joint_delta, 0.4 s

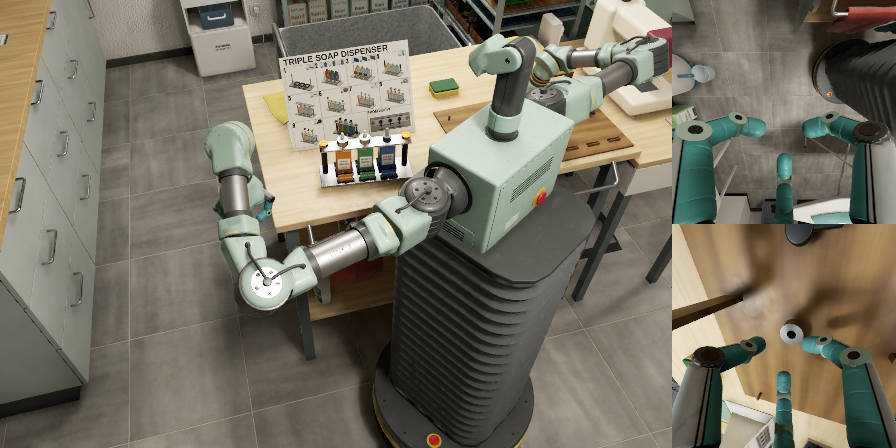R joints 77 106 -102 110 -116 56 54, 300 -597 68, 31 -5 -95, -46 87 -20, 48, tips 0 -32 147, 28 16 147, -27 16 147. L joints 99 84 -68 116 -144 159 -125, 321 458 315, 0 0 -100, 0 -100 0, 44, tips 0 30 132, 26 -15 133, -26 -15 133. Torso joints 433. Base. Camera -440 865 1231, 51 -44 -74, -69 -72 -4

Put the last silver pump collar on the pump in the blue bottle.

R425400601376530728088499t500500500i500500500m500500500 L500501500501500500500499t500500500i500500500m500500500 B500500500
